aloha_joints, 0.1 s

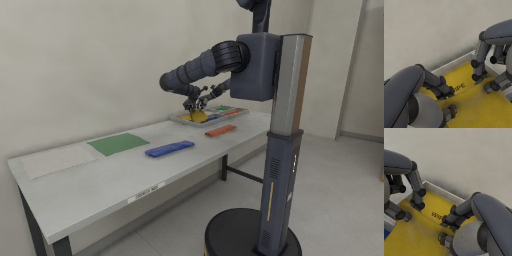R joints 82 56 -114 98 37 -15 81, 585 -208 887, 8 39 -92, 98 14 15, 0, tips 17 41 123, 23 56 126, 6 54 124, -10 43 56, -22 42 51. L joints 71 9 -99 82 24 -47 99, 585 -133 885, 8 -39 -92, -98 14 -15, 1, tips 16 -41 122, 24 -57 125, 6 -57 125, -10 -43 56, -22 -42 51. Torso joints 736. Base. Camera -443 955 1211, 66 -69 -29, -72 -69 0
[1.232, 0.156, -1.725, 1.423, 0.426, -0.826, 1.725, 0.01, 0.016, -0.041, 0.122, 0.024, -0.057, 0.125, 0.006, -0.057, 0.125, -0.010, -0.043, 0.056, -0.022, -0.042, 0.051, 1.428, 0.979, -1.986, 1.705, 0.639, -0.270, 1.408, 0.00, 0.017, 0.041, 0.123, 0.023, 0.056, 0.126, 0.006, 0.054, 0.124, -0.010, 0.043, 0.056, -0.022, 0.042, 0.051, 0.736, 0.000, 0.000, 0.000]

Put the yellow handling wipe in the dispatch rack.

[1.228, 0.134, -1.723, 1.343, 0.458, -0.776, 1.687, 0.00, 0.016, -0.052, 0.118, 0.022, -0.049, 0.122, 0.006, -0.050, 0.121, -0.011, -0.042, 0.056, -0.022, -0.042, 0.051, 1.456, 0.926, -2.034, 1.626, 0.703, -0.231, 1.380, 0.01, 0.016, 0.054, 0.118, 0.022, 0.047, 0.122, 0.006, 0.049, 0.122, -0.011, 0.043, 0.055, -0.022, 0.042, 0.051, 0.736, 0.000, 0.000, 0.000]
